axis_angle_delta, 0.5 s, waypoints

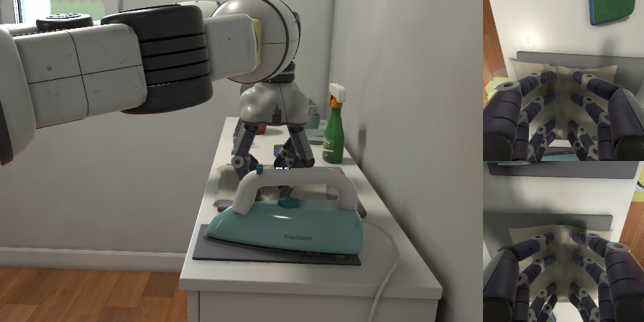R 890 -7 838, 0 0 -100, -88 48 0, 38, tips 30 -32 234, 29 32 234, -29 32 234, -29 -32 234. L 971 135 839, -1 -2 -100, 88 -48 0, 39, tips 30 32 234, 29 -32 234, -29 -32 234, -29 32 234. Camera 331 -857 1201, 47 83 -29, 87 -49 2

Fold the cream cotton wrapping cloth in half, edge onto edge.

right position: 0.7 -0.3 -0.2; rotation: -0.05 -1.00 0.05 0.2; gripper: 0.0; thumb: 0.0 2.3 -0.7; index: 0.0 -3.3 -1.1; middle: 0.0 -3.1 -1.0; ring: 0.0 3.1 -1.1
left position: 0.3 -0.2 -0.1; rotation: 0.99 0.14 -0.02 0.2; gripper: 0.0; thumb: 0.0 -2.4 -0.7; index: 0.0 3.1 -0.8; middle: 0.0 3.1 -0.9; ring: 0.0 -3.1 -0.9
